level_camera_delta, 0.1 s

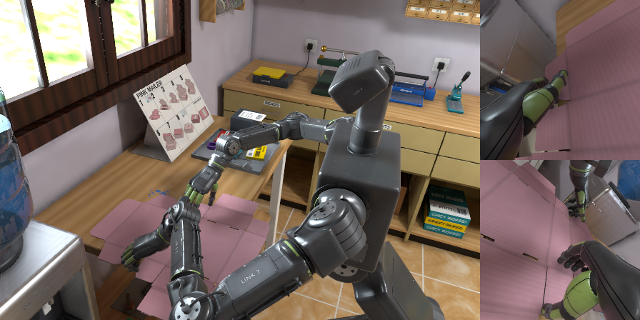R -85 803 1017, -15 99 -6, -58 -13 -81, 71, tips 16 4 124, 21 89 126, 4 89 125, -12 90 122, -28 90 109. L -210 824 776, 0 100 0, 100 0 -5, 0, tips 64 -96 79, 23 -80 105, 5 -84 111, -13 -79 106, -31 -69 91. Base. Camera 1644, 3 52 86, 100 -5 0

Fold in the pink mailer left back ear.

R490503515499500501497t500503501i500500500m500500500r500500500l500502499 L491500513500499500501t500500499i500500500r500500500 B489509499
